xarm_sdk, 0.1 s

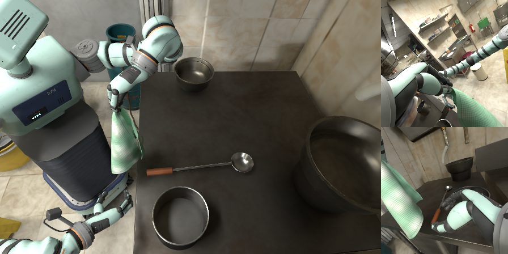R 584 -54 983, -59 66 -47, 74 67 0, 42, tips 13 12 105, 17 67 105, 3 67 105. L 497 67 1183, -11 -36 -93, -19 92 -34, 0, tips 12 -34 105, 20 -41 105, 4 -37 104. Camera 845 -116 1613, -33 49 -81, 77 63 7
right.set_servo_cartesian([583.6, -53.8, 982.7, -179.5, -61.9, 131.5])
right.set_gripper_position(447)
right.move_thumb(13.0, 11.6, 104.6)
right.move_index(17.5, 66.5, 105.0)
right.move_middle(3.5, 66.6, 104.8)
left.set_servo_cartesian([497.0, 67.5, 1183.3, -160.0, -9.9, -172.0])
left.set_gripper_position(0)
left.move_thumb(12.3, -33.8, 105.3)
left.move_index(19.7, -40.5, 105.1)
left.move_middle(3.6, -37.1, 104.4)

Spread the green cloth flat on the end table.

right.set_servo_cartesian([583.6, -53.8, 982.7, -179.8, -61.9, 131.8])
right.set_gripper_position(445)
right.move_thumb(12.9, 11.4, 103.9)
right.move_index(18.0, 66.5, 105.6)
right.move_middle(3.6, 67.5, 105.5)
left.set_servo_cartesian([496.8, 67.5, 1183.4, -160.0, -9.9, -172.0])
left.move_thumb(14.7, -53.3, 97.5)
left.move_index(16.3, -29.4, 99.7)
left.move_middle(4.1, -32.5, 101.9)
